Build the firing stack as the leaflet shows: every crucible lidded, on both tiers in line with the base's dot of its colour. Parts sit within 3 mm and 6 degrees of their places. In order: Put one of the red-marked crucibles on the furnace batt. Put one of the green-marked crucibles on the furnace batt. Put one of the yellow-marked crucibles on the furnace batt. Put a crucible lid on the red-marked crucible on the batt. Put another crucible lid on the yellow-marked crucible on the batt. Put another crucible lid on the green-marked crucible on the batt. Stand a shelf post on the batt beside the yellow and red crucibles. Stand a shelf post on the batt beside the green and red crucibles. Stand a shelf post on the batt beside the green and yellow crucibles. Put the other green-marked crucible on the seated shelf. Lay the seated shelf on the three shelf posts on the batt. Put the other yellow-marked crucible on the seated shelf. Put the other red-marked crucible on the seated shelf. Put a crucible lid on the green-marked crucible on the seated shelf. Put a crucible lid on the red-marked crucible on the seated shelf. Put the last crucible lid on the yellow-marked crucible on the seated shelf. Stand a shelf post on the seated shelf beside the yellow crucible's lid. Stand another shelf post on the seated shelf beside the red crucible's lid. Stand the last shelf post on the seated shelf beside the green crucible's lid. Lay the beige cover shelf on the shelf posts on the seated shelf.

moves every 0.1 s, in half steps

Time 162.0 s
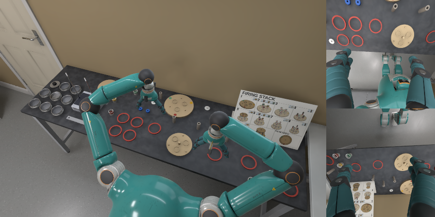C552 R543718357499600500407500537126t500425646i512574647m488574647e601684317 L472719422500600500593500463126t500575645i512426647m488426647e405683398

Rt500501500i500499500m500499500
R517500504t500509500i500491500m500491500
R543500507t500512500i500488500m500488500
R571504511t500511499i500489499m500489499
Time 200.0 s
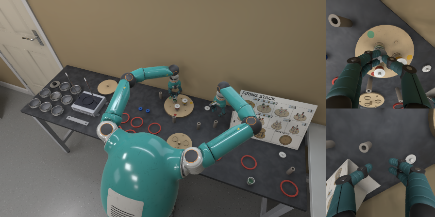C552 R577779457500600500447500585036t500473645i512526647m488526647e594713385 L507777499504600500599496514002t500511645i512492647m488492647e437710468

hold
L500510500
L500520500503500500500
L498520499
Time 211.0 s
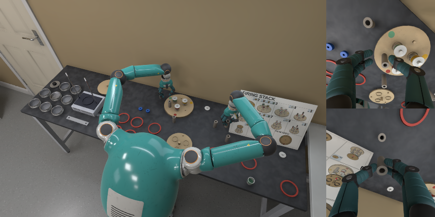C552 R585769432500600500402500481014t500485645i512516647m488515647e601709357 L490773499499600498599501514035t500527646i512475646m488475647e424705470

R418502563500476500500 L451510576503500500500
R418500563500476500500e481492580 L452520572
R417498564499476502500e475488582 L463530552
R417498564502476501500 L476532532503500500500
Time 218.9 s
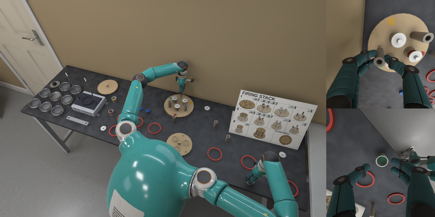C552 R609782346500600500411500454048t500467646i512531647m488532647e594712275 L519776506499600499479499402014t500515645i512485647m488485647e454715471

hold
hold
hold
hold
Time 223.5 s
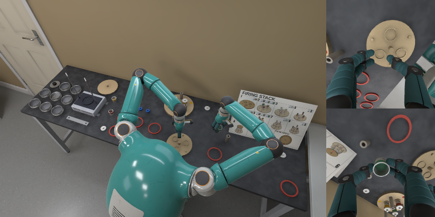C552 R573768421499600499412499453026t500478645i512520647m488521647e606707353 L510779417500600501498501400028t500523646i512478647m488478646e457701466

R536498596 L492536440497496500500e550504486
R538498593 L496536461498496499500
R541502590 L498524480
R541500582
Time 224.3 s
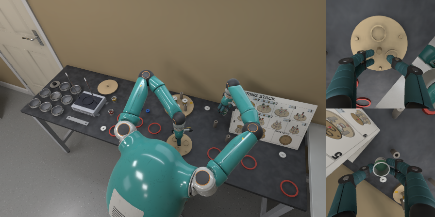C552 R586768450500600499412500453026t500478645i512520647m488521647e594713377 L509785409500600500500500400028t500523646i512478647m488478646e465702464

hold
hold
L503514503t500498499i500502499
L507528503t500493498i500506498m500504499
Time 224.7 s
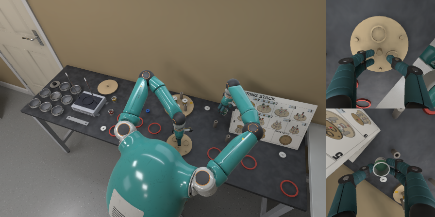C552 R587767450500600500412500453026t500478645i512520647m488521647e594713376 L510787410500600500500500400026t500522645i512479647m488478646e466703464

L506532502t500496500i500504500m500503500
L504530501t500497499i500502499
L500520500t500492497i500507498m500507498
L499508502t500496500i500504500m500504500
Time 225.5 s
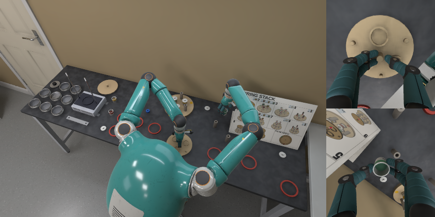C552 R587767450500600500412500453026t500478645i512520647m488521647e594713376 L511792410500600500500500400014t500518645i512487647m488487647e468707465

Li500504500m500505500
Li500505500m500505500
Li500499500m500505500
Lt500498499i500502499m500502499
Lt500490497i500507497m500507497
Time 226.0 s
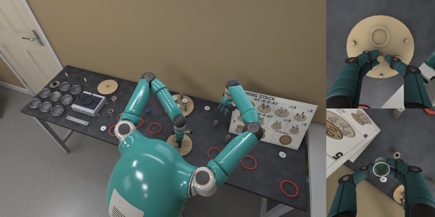C552 R587767450500600500412500453026t500478645i512520647m488521647e594713376 L511792410500600500500500400011t500518645i512489647m488491647e468707465

Lt500483493i500513494m500512494
Lt500482492i500515493m500514493
L501494498t500485493i500513494m500512494
L500474500t500484493i500514494m500512494
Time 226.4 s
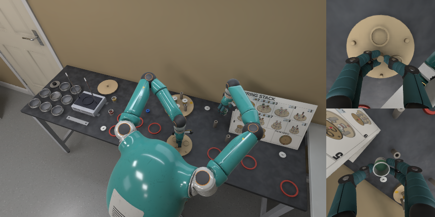C552 R587768450500600500412500453026t500478645i512520647m488521647e594713376 L511792410500600500500500400004t500514644i512492646m488494645e468707465

L501452508500498500500t500483492i500515493m500513494
L500436528i500516493
L501434552500498500500t500483492e439464505
L500444580500498500500
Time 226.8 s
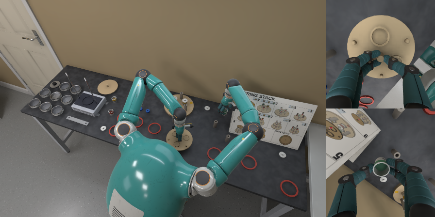C552 R587767450500600500412500453026t500478645i512520647m488521647e594713376 L511780416500600500501500400003t500514644i512492646m488495645e459701466

L500458595500496500500
L501468604
L501474604502496501500
L500478605502496501500e455506505
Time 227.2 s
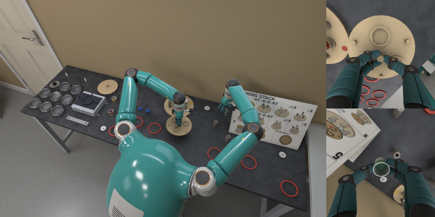C552 R587768450500600500412500453026t500478645i512520647m488521647e594713376 L511773438500600500504500400003t500513644i512491646m488496645e444702469

L500482605e462504503
L501486607500498500500e472508503
L501488607501496498500e479510504
L501490607503496500500e486512504
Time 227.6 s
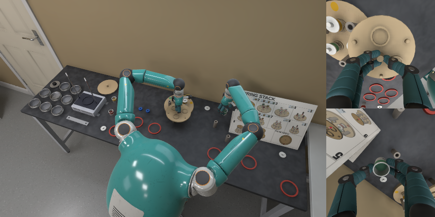C552 R587767450500600500412500453026t500478645i512520647m488521647e594713376 L511770461500600499506499400003t500513644i512491646m488496645e437704469

L500492605503496500500e497510503
R500500500 L499496600i500517492m500511495e505510504
L500498592500498500500e507510503
Rt500506499i500494498m500494498 L502498577500498500500
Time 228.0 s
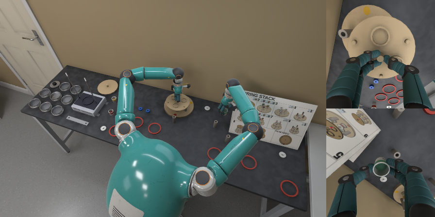C552 R587767450500600500412500453026t500478645i512520647m488521647e594712376 L511769483500600499508499400003t500513644i512491646m488496645e438706470

L500498554
L501496527503498500500
hold
L500498500
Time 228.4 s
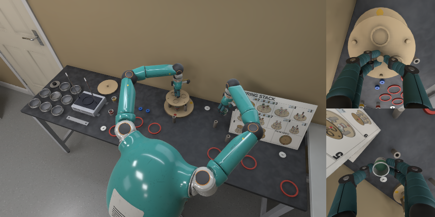C552 R587767450500600500412500453026t500478646i512520646m488521646e594713376 L511769491500600499510499400003t500513644i512491646m488496645e439707471

hold
hold
L507502498503500500500
L514506496506498499500
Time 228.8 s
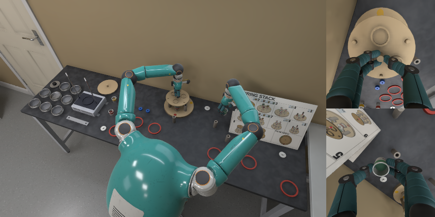C552 R587767450500600500412500453026t500478646i512520646m488521646e594713376 L511769491500600500510500400003t500513644i512491646m488496645e440707471

L514508496506498499500
L510508498506498499500
L504508498
L501510498503500500500
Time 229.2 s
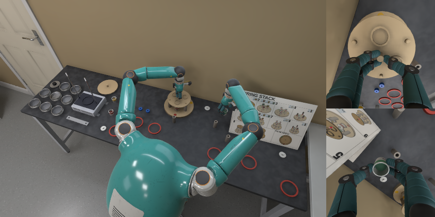C552 R587767450500600500412500453026t500478646i512520646m488521646e594713376 L514772490501600504511504401003t500513644i512492646m488496645e441708471

L500510500i500518491m500510495
L498508499
hold
hold
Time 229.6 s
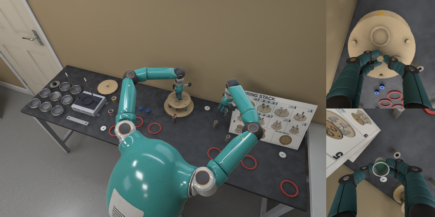C552 R587767450500600500412500453026t500478646i512520646m488521646e594713376 L514774490501600505511505401003t500513644i512492646m488496645e441709471

hold
L501502498t500491496i500509496m500505498
L501504498t500501500i500501500m500501500
Lt500502500i500499500m500499500
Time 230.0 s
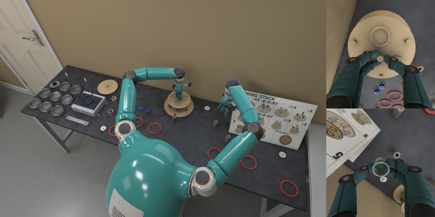C552 R587767450500600500412500453026t500478646i512520646m488521646e594712376 L514774490501600505511505401005t500515644i512490647m488495646e441709471

Lt500503500i500498500m500497500
Lt500503500i500497500m500496500
Lt500505500i500493499m500490500
Lt500503501i500492500m500487501
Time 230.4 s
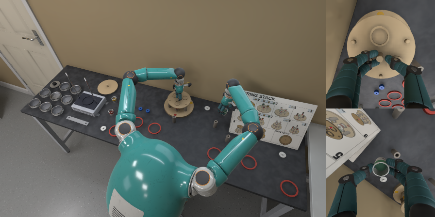C552 R587767450500600500412500453026t500478646i512520646m488521646e594713376 L514774490501600505511505401015t500519644i512485646m488489645e441709471

L500498500t500500501m500487501
Rt500507498i500496499 L499480502t500499501i500497501m500494501
L493462502t500505500i500495500m500494500
L467460506498498499500t500514500i500487500m500488500
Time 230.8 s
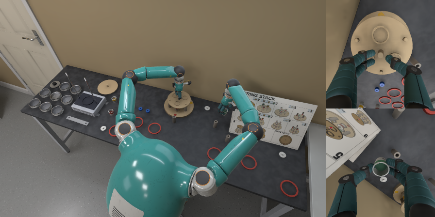C552 R587767450500600500412500453026t500478646i512520646m488521646e594713376 L512769490501600505511504401026t500522645i512479647m488478646e440708471

L434468511498494499500
L409482514499492502500e421488490
L398492515499494502500
L397498517499494502500
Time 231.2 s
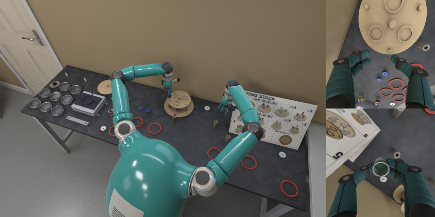C552 R587767450500600500412500453026t500478646i512520646m488521646e594712376 L492766494501600504516504401047t500533645i512468647m488469646e424705469

L397500517499492502500
L397500517499492502500
L395500515497492500500
L395500515497492500500
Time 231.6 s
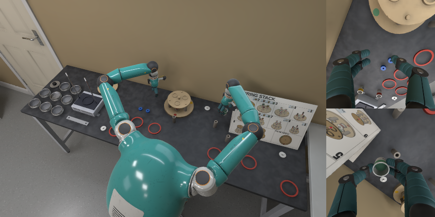C552 R587767450500600500412500453026t500478646i512520646m488521646e594712376 L469766497501600503522503402048t500533645i512468647m488468646e405708463

L395500515500494500500
L397504517499494502500
L397504517499492502500
L398506515499492502500
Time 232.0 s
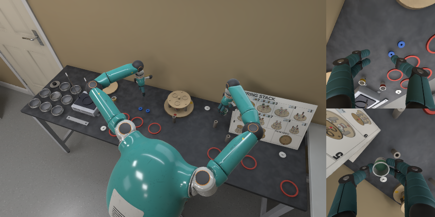C552 R587767450500600500412500453026t500478646i512520646m488521646e594712376 L446767501500600502527502404048t500533645i512468647m488468646e390710454

L397508517500492500500
L397512517500492500500
L395514515499494502500e459510459
L398518515499494502500e465514464
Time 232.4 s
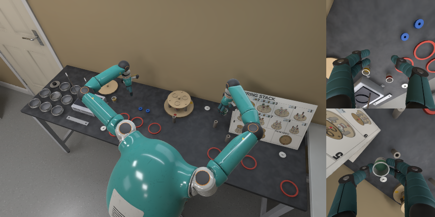C552 R587768450500600500412500453026t500478646i512520646m488521646e594713376 L424769504500600501532501405048t500533645i512468647m488468646e379712445

L399520516499492502500
L399526516499492502500
L401532515499492502500
L407536513500494500500
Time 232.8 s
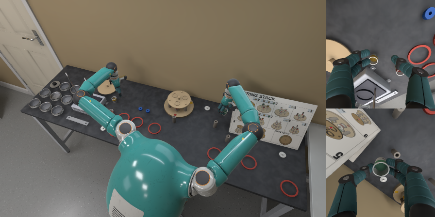C552 R587767450500600500412500453026t500478646i512520646m488521646e594713376 L402776507500600500538500407048t500533645i512468647m488468646e374713439

L419542511500494500500
L441546509500494500500
L465544505e499508502
L483528502500498503500
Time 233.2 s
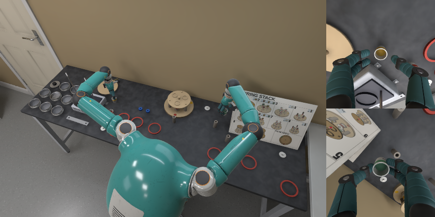C552 R587768450500600500412500453026t500478646i512520646m488521646e594713376 L391785509500600500541500409048t500533645i512468647m488468646e373714438

hold
L501500498500500500500
hold
L500502500t500496500i500504500m500504500
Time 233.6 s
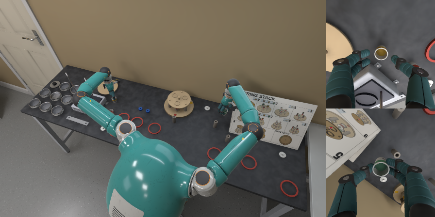C552 R587767450500600500412500453026t500478646i512520646m488521646e594713376 L390785509500600500541500409047t500533645i512468647m488468646e373714438

L503518497t500498500i500502500m500502500
L504534495t500494499i500505499m500504499
L504536495t500499500i500501500m500501500
L501530498t500496500i500503500m500503500
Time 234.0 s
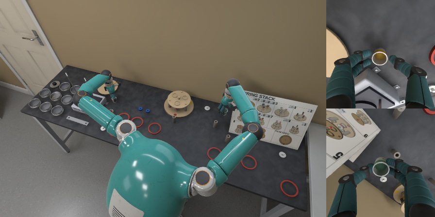C552 R587767450500600500412500453026t500478646i512520646m488521646e594713376 L391792508500600500541500409040t500528645i512472646m488472646e373714438

L500520500t500498501
Lt500496500i500505500m500510500
Lt500496500i500505500m500504500
Lt500495500i500505500m500504500
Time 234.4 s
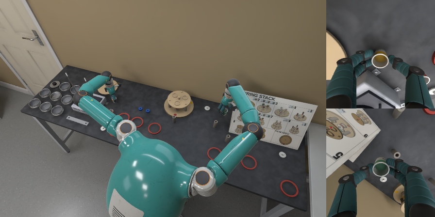C552 R587767450500600500412500453026t500478646i512520646m488521646e594713376 L391794508500600500541500409030t500524645i512477646m488478646e374714439

Lt500495500i500505500m500504500
Lt500499500i500501500m500501500
Lt500497498i500502499m500503499
Lt500495498i500503499m500504499
L500498500t500494498i500505499m500505499
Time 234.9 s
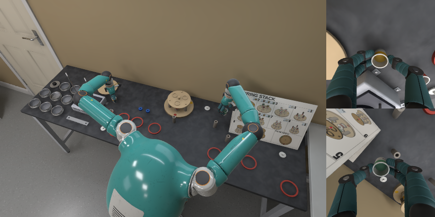C552 R587767450500600500412500453026t500478646i512520646m488521646e594713376 L391794508500600500541500409028t500523645i512478646m488478646e374714439

L500480500
L503458500t500494499
L520440498
L541430494m500505499
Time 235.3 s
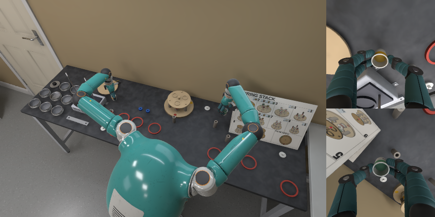C552 R587767450500600500412500453026t500478646i512520646m488521646e594713376 L393786508500600500541500409027t500522645i512479647m488479647e373714437

L566434492t500494498
L586444492m500506498e510502516
L596456490
Rt500508497m500496499 L601462489t500494498i500505498
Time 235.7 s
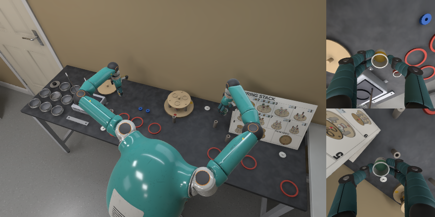C552 R587767450500600500412500453026t500478646i512520646m488521646e594712376 L410773506500600500541500409026t500522645i512479647m488479646e375713440

L600470488
R500500500 L603474488
L604478486t500493498
L604480486
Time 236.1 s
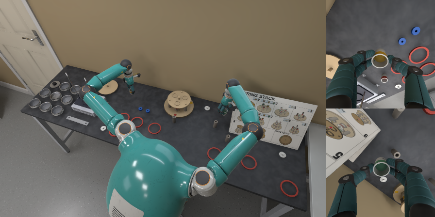C552 R587767450500600500412500453025t500479645i512521647m488521646e594713376 L432767503499600500541500409026t500522645i512479646m488479646e383711448

L604482489
L605486487
L605488487
L605488487e567482538
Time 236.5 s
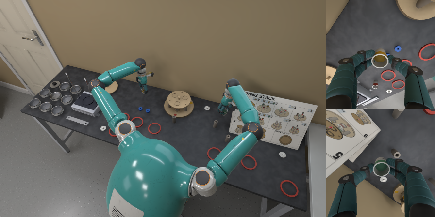C552 R587767450500600500412500453025t500479645i512521647m488521646e594713376 L455763500499600500541500409026t500522645i512479646m488479646e395709458

L605490487
L605492487
L605496487
L605496487
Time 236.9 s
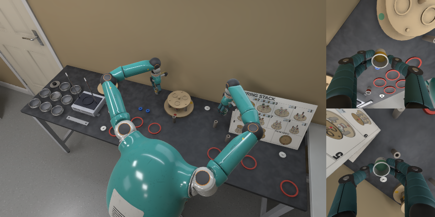C552 R587767450500600500412500453025t500479645i512521647m488521646e594713376 L479762497499600500541500409026t500522645i512479646m488479646e412706466

L605496487e586490521
Re498494499 L605498487e590490516
L605500487e594494511
L604504486
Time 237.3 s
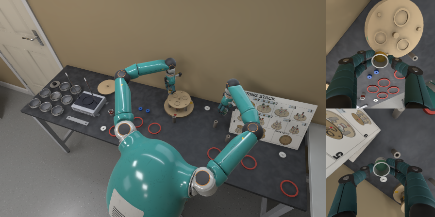C552 R587767450500600500412500453025t500479645i512521647m488521646e593712376 L502761495499600500541500409026t500522645i512479646m488479646e433704469

L600508488
L593514487
L573524489
L551528495
